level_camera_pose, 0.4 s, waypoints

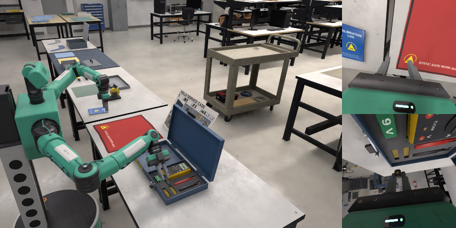R -15 842 956, 38 64 -67, 87 0 49, 15. L -457 823 1659, 0 100 0, 49 0 -87, 50. Base. Camera 942, 1 46 89, 100 -2 0
R496711489538564433587500549015 L386706665500600500549500413050 B500500500

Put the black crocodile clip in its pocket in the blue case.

R496715488538564433587500549013
